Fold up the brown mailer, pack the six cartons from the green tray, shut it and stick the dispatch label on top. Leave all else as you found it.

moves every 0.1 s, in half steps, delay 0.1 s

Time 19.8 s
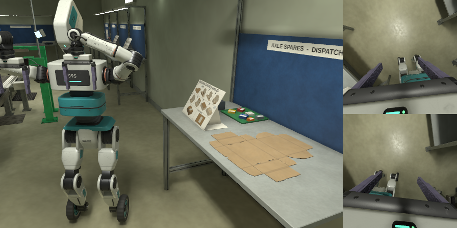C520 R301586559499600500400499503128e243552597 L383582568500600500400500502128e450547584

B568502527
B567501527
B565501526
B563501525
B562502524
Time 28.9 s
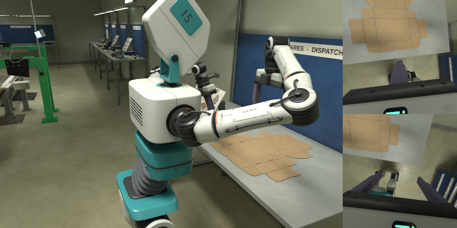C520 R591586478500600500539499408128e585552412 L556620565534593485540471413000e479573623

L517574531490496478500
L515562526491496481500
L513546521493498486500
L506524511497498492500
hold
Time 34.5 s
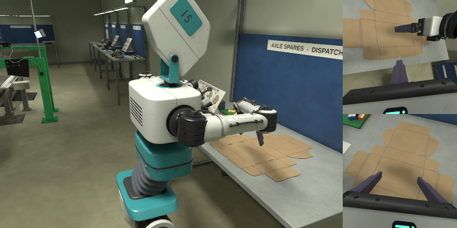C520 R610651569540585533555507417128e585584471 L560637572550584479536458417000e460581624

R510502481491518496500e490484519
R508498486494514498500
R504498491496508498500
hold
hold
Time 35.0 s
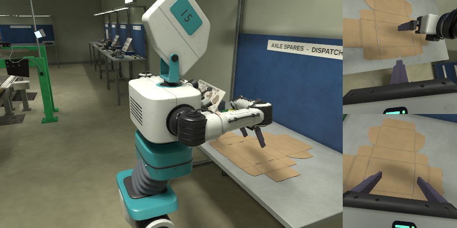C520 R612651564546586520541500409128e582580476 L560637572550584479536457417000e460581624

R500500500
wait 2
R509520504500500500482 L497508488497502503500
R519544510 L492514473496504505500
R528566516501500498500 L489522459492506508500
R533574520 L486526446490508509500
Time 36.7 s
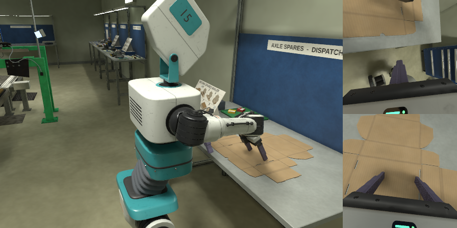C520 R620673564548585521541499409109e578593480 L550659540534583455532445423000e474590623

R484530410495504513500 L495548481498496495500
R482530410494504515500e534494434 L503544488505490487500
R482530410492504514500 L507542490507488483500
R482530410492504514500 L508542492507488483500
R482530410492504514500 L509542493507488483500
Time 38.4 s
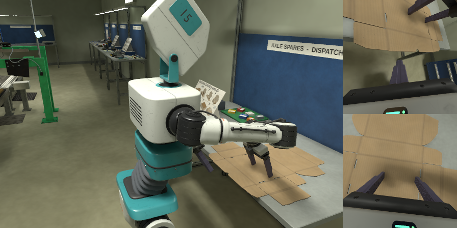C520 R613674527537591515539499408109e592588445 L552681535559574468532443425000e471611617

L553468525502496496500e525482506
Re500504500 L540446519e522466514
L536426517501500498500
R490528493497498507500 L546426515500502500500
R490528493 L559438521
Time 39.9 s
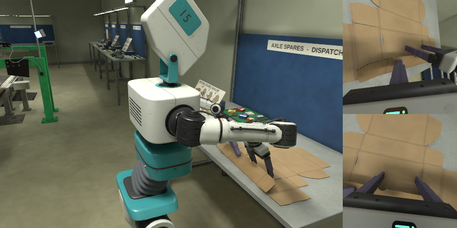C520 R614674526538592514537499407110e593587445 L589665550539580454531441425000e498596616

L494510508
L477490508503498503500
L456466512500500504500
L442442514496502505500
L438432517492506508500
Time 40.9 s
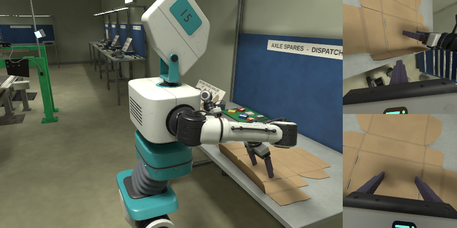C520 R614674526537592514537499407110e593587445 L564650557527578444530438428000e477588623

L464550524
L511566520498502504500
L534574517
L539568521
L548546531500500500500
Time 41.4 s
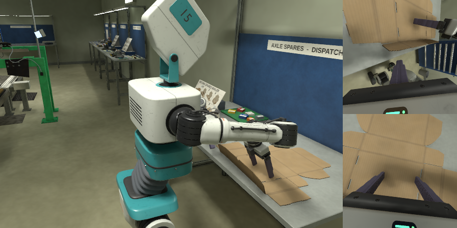C520 R614674526537592514537499407110e593587445 L557664563521577439530436429000e473593623

L559520540e551512491
L570500530e561504489
L577490513503500503500
L576492491507504509500
L571492471512504512500
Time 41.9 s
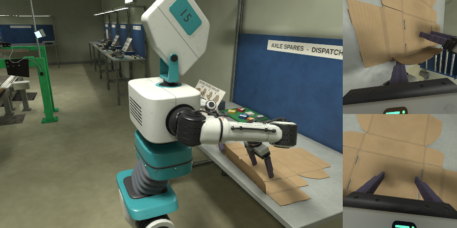C520 R614674526537592514537499407110e593587445 L573669571520577439530436429000e488597619

L554492460520504515500
L541494454526504520500
L532498451528504521500
L521502446526504520500e579468451
L506506444526504520500e572472448
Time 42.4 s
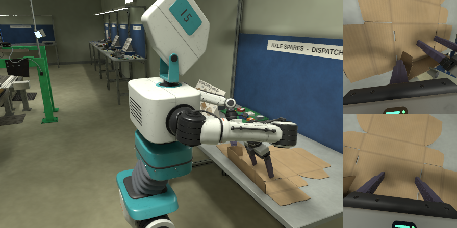C520 R614674526537592514537499407110e593587445 L586667561506588452535453419000e513593609

L493508445526504520500
L485510454520502515500
L483510464512500507500
L488508482
L497500497
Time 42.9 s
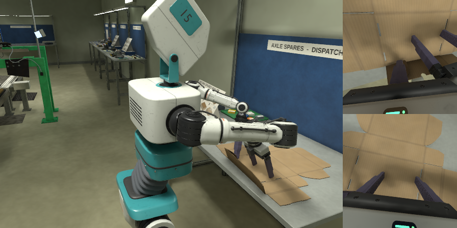C520 R614674526537592514537499407110e593587445 L584669546489596474538480410000e526588598

L511484511
L521466522498500499500
L525440524495498491500
R489524495498498506470 L521422522492496483500e470466535
R491508501 L516426533488494477500e451470549
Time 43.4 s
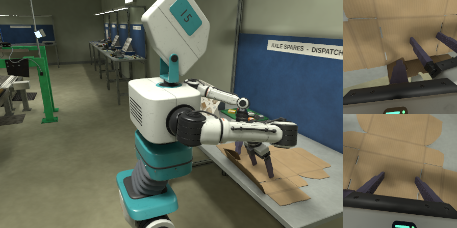C520 R614674526537592514537499407110e593587445 L587661549492596472538477410000e525585600

R491490507498494506500 L511442550486492472500e431482560
R487476514499474502500 L502462572486492472500
R488466517498454499500 L496476587486490472500
R485478515497438501500 L495484594484490471500
R481492514499426502500e503488467 L498488592484490471500
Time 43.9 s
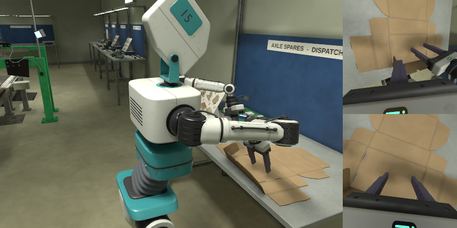C520 R611669528532593519554498416080e593584444 L589646565519590462536457417000e505582615

R480498511499422502500e503490468 L499490578488492477500
R476498510497422501500e501494477 L500490556492494483500
R476500510497424501500 L500494530495496491500
R477500508499424502500
R475500507499422502500
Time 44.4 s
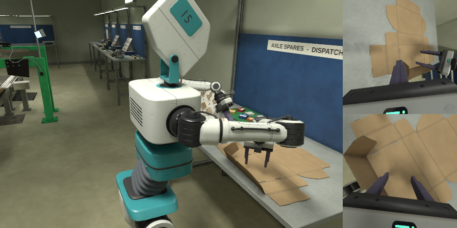C520 R606668532511594533596498473080e594583437 L588643584538581454532443425000e489586621

R476498505498424499500
R479498504498436499500 L500502500
R486500503500452500500e498506514
R494502499500474500500
hold
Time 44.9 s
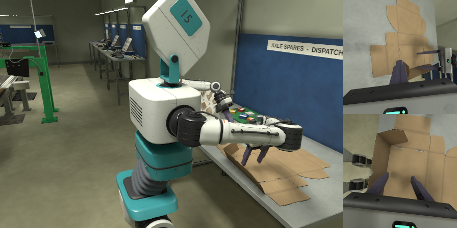C520 R600667533490594533595499531080e593586440 L589643584538581455532443425000e489585621

hold
R500500500500500500500
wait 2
R502510501500502500500 L500504504499500497500
R504520500500504500500 L500510511497498497500
R506532501500508500500 L499516517495498496500
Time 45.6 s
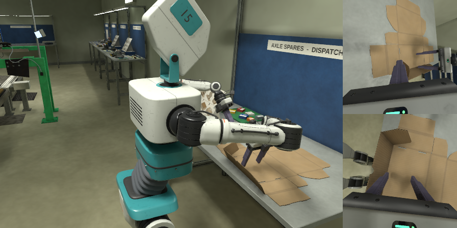C520 R600668533488594532593499537080e593587440 L589644584538580454532442425000e488586621

R509536499500508500500 L498518521493498495500
R505532498500506500500 L494520524492498494500
R501524498500506500500 L496520524492498494500
R485524489 L497524523492498494500
R467526481498500499500 L497524523492498494500
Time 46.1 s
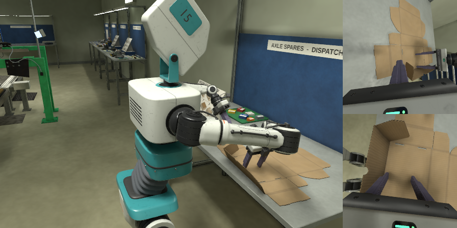C520 R601674533490594533595499532080e593590440 L587648589543575450530436429000e485589622

R441524471497496501500e501500477 L496520524493498495500
R425524466497494501500e501498477 L496520524493498495500
R422524465497492501500e500500474 L497522523492498494500
R425524466496492500500e500500480 L498524521492498494500
R435524470496494500500 L499524517493498497500
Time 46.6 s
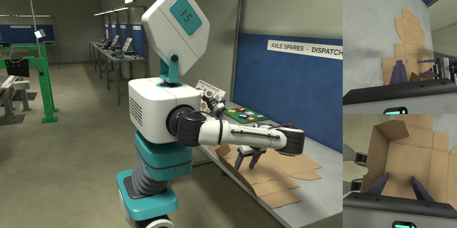C520 R588674528489593534594499534079e593588434 L586654596548569445527429435000e482594621

R450524474498494499500 L502524510494498498500
R469522480500496496500 L504528502497498497500
R484522487499498491500 L506530496
R491520490502498486500 L509530493500500500500
R493518491504498480500 L512530488e515506495
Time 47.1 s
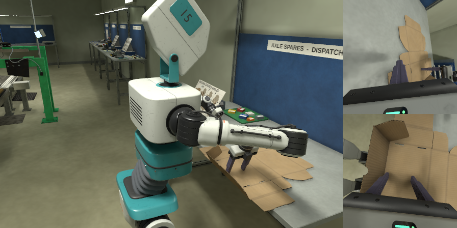C520 R579673524492593535593494537079e593587430 L587661598550565443526425439000e482599620

R494518489505498478500 L511530485
R494518489506498481500 L510526487
R496518490504500484500 L508524491
R497518492501500487500 L508516491
R499518493499500493500e500504504 L513508475
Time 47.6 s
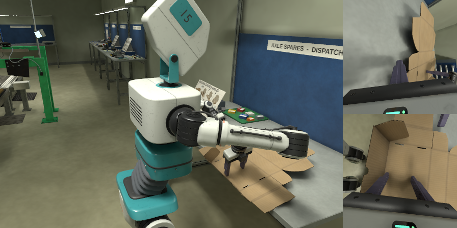C520 R578673524507591542590476537080e593588428 L589668595550565443526426439000e486601619

L516498461
L519496460
L517496466
R501520494495500507500 L512492477
R501520494493500512500 L507486490
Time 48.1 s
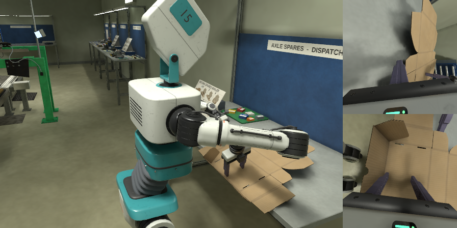C520 R578673524512590543589471536080e593587428 L593669586550565443526426438000e489602618

R501522494491500516500 L507484490
R501522494490500519500 L510486481502500501500
R501524494489500521500 L518484462514502508500
R500522496488500519500 L525480447525502513500
R499522493489500515500 L525476447530504517500e558442492
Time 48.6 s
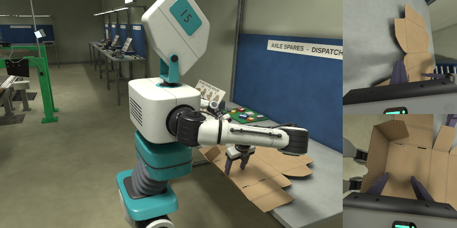C520 R578673524498593538592487537080e593585429 L595665582549567445527428437000e491599618

R499522493493500510500 L518478451531506520500
R499522493496500505500 L520484454530506521500
L522492453529504523500
L522504453529504523500
L522514453527504523500
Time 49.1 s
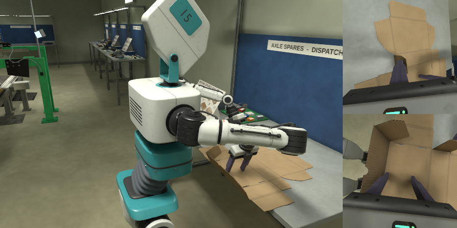C520 R578674524488594533593499538080e593586431 L601660566531589467535457417000e510585612

L521528455522502520500
L520538458517502516500
L514542467509502510500
L510538476e523512471
L507524490500500500500
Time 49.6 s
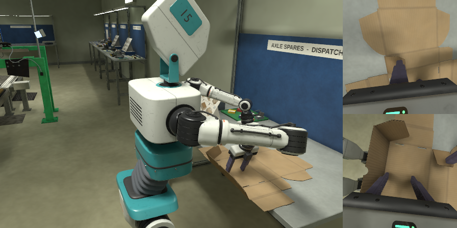C520 R578674524488594533593499538080e593586431 L606667555515598484538479410000e529584595

L503504499501502498500
L499478502503516497500
L496452505508534497500
L495426507515552495500
L492414509520566493540
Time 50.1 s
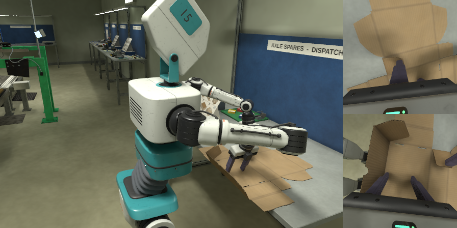C520 R578674524488594533593499538080e593586431 L606665554514598485526482405000e530582594

L488434517522576494540e493456506
L485464524521580496540e493468506
L483486530523582497540
L482496532523582497540
L484502532525582498540
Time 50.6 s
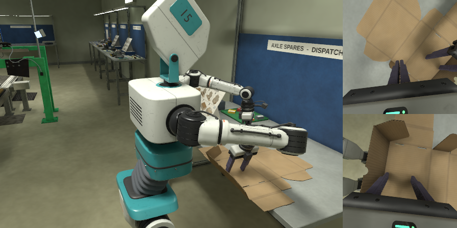C520 R578674524488594533593499538080e593586431 L602650559513599496455502410015e528572596

L487502531525578498540
L487504525520566498540e486488513
L492504518513548499525
L498502510507526499500
hold
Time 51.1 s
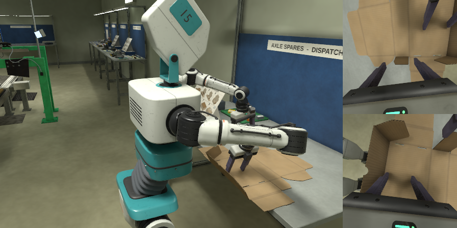C520 R578674524488594533593499538080e593586431 L598650567517598506411518458101e524570600

hold
hold
L500502500
L500504500
L502516501
L502532501
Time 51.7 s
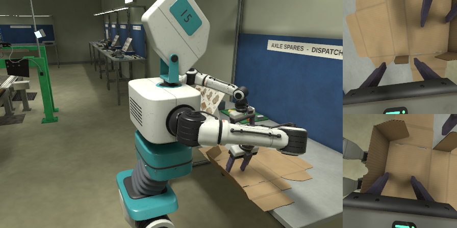C520 R578674524488594533593499538080e593586431 L598651567517598506409518462101e524570601

L499550502
L496558500499500502500
L484546496
L471522487498500506523
L461488485494500515500e497486503
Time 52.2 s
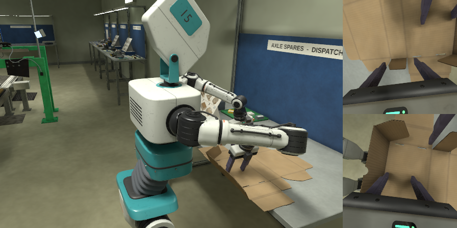C520 R578674524488594533593499538080e593586431 L595663567516599506409517462101e524576601

L456462481491500522500
L448460478489502526500
L445464477489502526500
L436476473491500527500
L427488471492500525500
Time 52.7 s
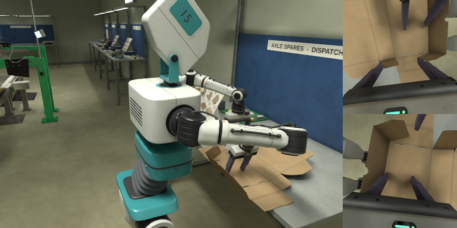C520 R578674524487594533592499538080e593586431 L583652562498600498408498461125e523572602

L425506472492500518500e486498513
L430522477
L451538483501500503500
L477544492504500495488
L494542498501500498500
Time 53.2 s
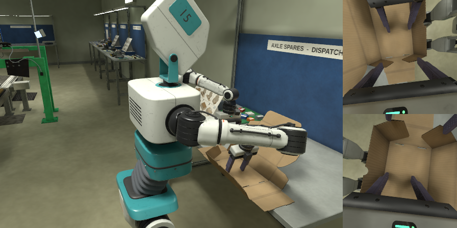C520 R578674524487594533592499538080e593586431 L569652556497600498408496461123e518570606

L503538499495500507477
L506538501
L504540500495502513465
L502540501495502511500
L504536500495502507490
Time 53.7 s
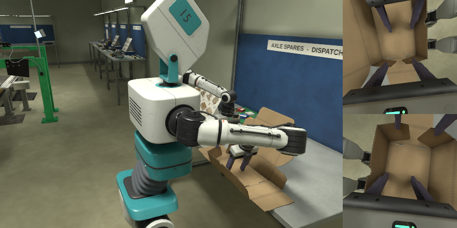C520 R578674524487594533592499538080e593586431 L570654555500600500408500460087e518570606

L506538501497502503500
L507536499499502502485
L504538500499502502500
R500516496497504501500 L502530501498502499500
R500496496499516506500
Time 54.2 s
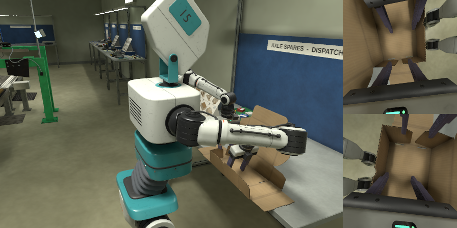C520 R578674524488594533592499538080e593586431 L571656555503600502408504461059e519571606

R501466494501534513500
R510430491503552519500e498464458
R521416481502564525460
R542426462505568528460
R559444443505570528460
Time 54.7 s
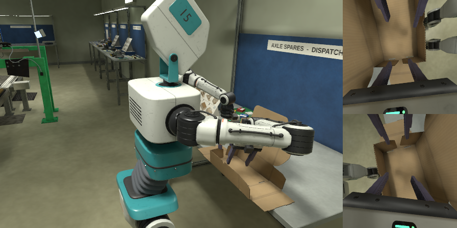C520 R580659520489591541599514496080e593581422 L571656555505600501408505461059e518571606

R567454435506570527500
R568460433506568527460 L499530502498500504500
R570464432505564528460e461488423 Le506514496
R576470434503558529460e465490439
R583490442504542532500e480506465 L498530504
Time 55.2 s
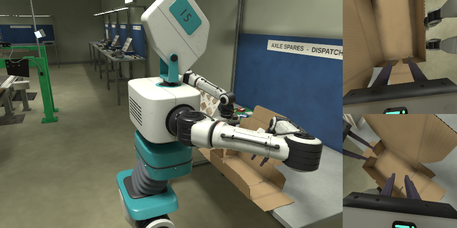C520 R598646501496586551570539440023e583577396 L571656555505600502408505461059e518571606

R588510451505524535500e498514495
R593520455504516536500
R593524461503516534500
R588538472503514529500
R578552485502512525500
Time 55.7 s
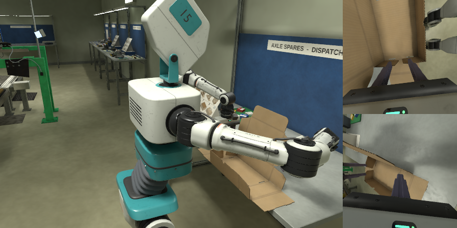C520 R620648488482581557541558430000e583581396 L571656555505600502408506461059e518571606

R553558503501508513500
R528554516
R512534514
R507514505
R504506502
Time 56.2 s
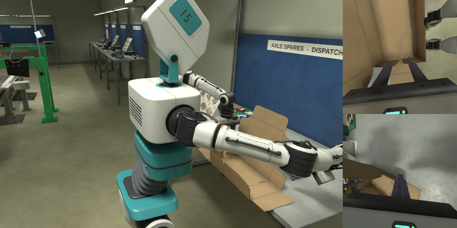C520 R631660488476577559530564429000e588589408 L571656555505600502408506461059e518571606

hold
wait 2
R504504502
R506506502
hold
hold
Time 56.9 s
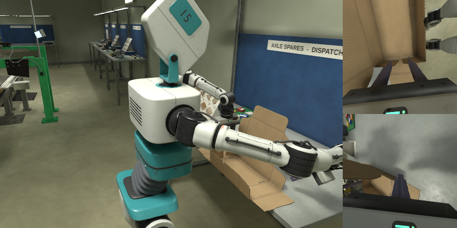C520 R632660488477577559530563428000e588590408 L571656555505600502408506461059e518571606

hold
L497530503498500506495
L493530501498500506489
L491530501
L492522499
hold
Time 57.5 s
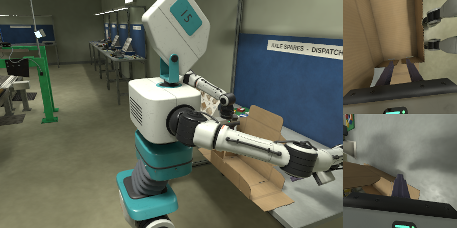C520 R632661489477577559530563428000e588590408 L571657555505600502408505461047e518571606

L492522499
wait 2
R492516509
R481532518
R472548525e500514504
R465554526
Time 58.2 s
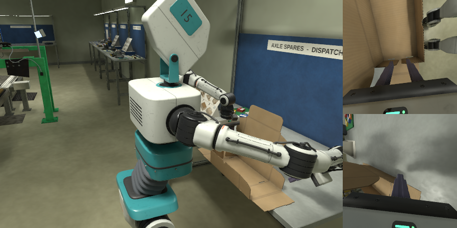C520 R630664490476577559530563428000e588591408 L571657555504600501408505461046e518572606

R457540510501504494500
R448518489500510485500
R442504484493514480500
R439504491485512479500
R434506507478508480500
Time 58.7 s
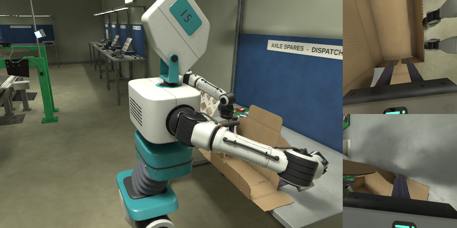C520 R618671492489580559531559425000e583589397 L571657555504600501408504461046e518572606

R429508518473504482500e514454517
R445498537473502482500e530458547
R456496548472500484500
R468498554472502484500
R484500558472502484500
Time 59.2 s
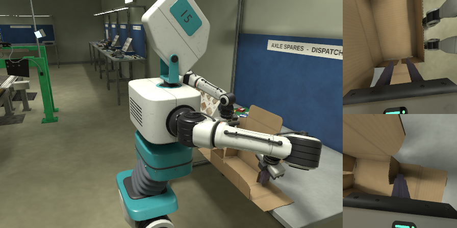C520 R602671499508592539536534413000e587579404 L571657555504600501408504461046e518572606

R498502562477500488500
R510504563483500493500
R518504555493500497500
R520502541498500499500
R515502521
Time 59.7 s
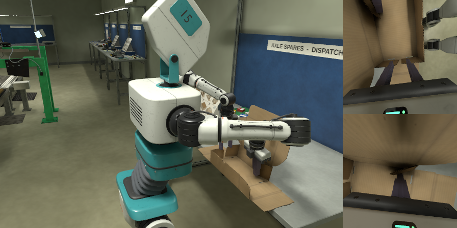C520 R602671514518596521538513408000e594578431 L571657555504600501408504461046e518572606

R504498506
R491484490e499484487
R483464480502500501500e497474471
R478438480509498510500e494472447
R477420482517496522500e488474425
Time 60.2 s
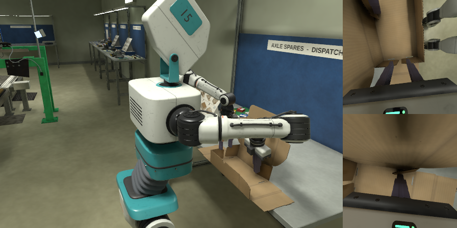C520 R601667515517596521538514408000e593575430 L571657555504600501408505461046e518572606

R471424470522496529500
R461442453526494531500
R453464437527492529500
R447484425527492529500
R445492420527492529500
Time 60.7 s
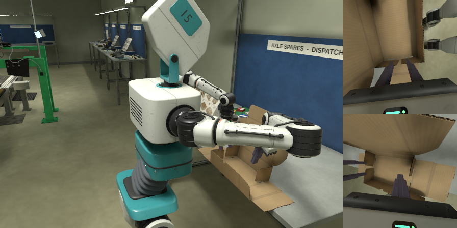C520 R592650504493591541536541416000e586574403 L571657555504600501408504461046e518572606

R443496419526492526500
R440506420517494520500
R441518425510496513500
R439528428504496506500
R443538435501498503500
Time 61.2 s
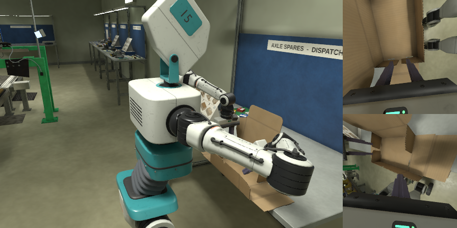C520 R577649484475578557530562428000e565581376 L571657555504600501408504461046e518572606

R474554465
R507570494
R523578508e542512529
R529572508
R551542509
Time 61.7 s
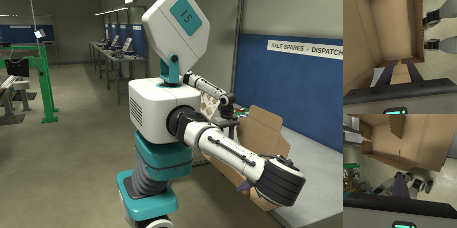C520 R570664474473577558530564429000e561583373 L571657555504600501408504461046e518572606

R571514513
R574500531499500502500
R564498549497498501500
R543498562487496499500
R526498566479496498500e563488581
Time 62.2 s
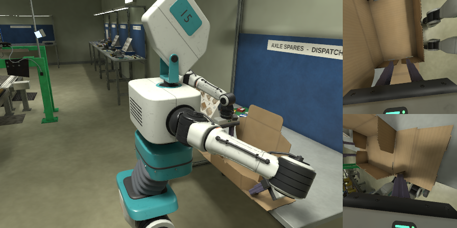C520 R587671481471577557530564429000e573587384 L571657554504600501408505461046e518572606

R508498564473496497500
R494496560467496497500
R483500556467496497500
R474502552467496495500
R462504543467496495500
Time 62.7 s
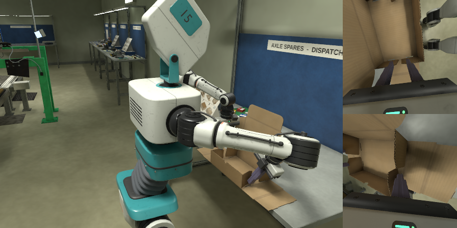C520 R588670497470590533535542416000e589581408 L571657555504600502408504461046e518572606

R455504535467498495500
R456502522477498497500
R462502512490500498500e503484538
R478502506
R495498502
